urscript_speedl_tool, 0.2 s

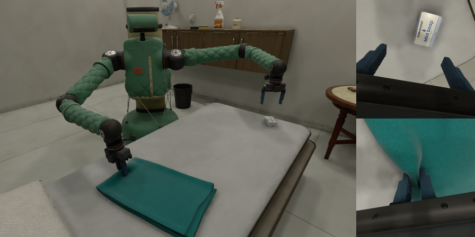R -251 587 671, 12 99 -8, 84 -14 -52, 16. L 562 452 1131, 0 100 0, 100 0 -4, 100. Camera 614, -1 44 90, 100 2 0

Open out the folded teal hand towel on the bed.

speedl(in_tool([0.002, -0.003, -0.071, 0.00, 0.00, 0.00]), a=5) # right
rq_move(235) # right
speedl(in_tool([0.000, 0.000, 0.000, 0.00, 0.00, 0.00]), a=5) # left
rq_move(22) # left
